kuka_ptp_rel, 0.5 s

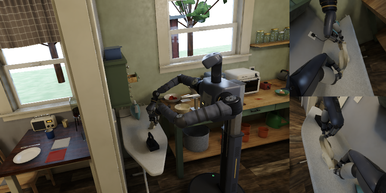R joints 46 87 -65 103 104 -39 -33, 463 -409 965, 0 0 -100, 78 62 0, 0, tips 14 41 125, 16 54 126, 7 45 63, -10 43 56, -22 42 51. L joints 74 -10 -91 74 57 -53 23, 473 -252 970, 7 3 -100, -41 91 0, 0, tips 15 -39 124, 16 -54 125, 7 -44 68, -10 -41 60, -22 -41 54. Torso joints 774. Camera 763 1162 1794, -14 -92 -36, -98 19 -10

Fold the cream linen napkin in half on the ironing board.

R: PTP_REL {A1 4.56, A2 3.21, A3 5.45, A4 3.08, A5 2.64, A6 -9.29, A7 1.28}
L: PTP_REL {A1 5.66, A2 0.85, A3 4.31, A4 7.12, A5 -1.17, A6 -10.41, A7 14.46}
L: SET_index({index_x 0.0, index_y 0.2, index_z 0.0})
